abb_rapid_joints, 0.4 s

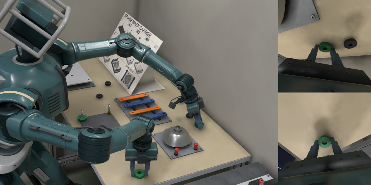R joints 100 31 -113 102 -85 71 -31, 446 -114 14, 0 0 -100, 99 16 0, 39. L joints 97 27 -121 59 -85 49 35, 684 242 18, 42 1 -91, 0 100 1, 40. Torso joints 353. Base. Camera 462 -1233 1002, -3 86 -50, 100 7 6
T_ROB_R: MoveAbsJ [100.2,30.5,-113.1,101.8,-85.0,70.9,-30.7], vmax, fine, tool0;
T_ROB_R: g_MoveTo 39.2;
T_ROB_L: MoveAbsJ [96.9,26.6,-120.7,58.8,-84.6,48.8,34.9], vmax, fine, tool0;
T_ROB_L: g_MoveTo 40.4;
Set_torso [353.1];
Set_base [0.0,0.0,0.0];

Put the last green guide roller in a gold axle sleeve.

T_ROB_R: MoveAbsJ [100.7,30.6,-112.8,102.3,-84.7,71.4,-30.5], vmax, fine, tool0;
T_ROB_R: g_MoveTo 0.2;
T_ROB_L: MoveAbsJ [97.9,27.2,-120.8,60.3,-84.9,49.3,35.6], vmax, fine, tool0;
T_ROB_L: g_MoveTo 0.4;
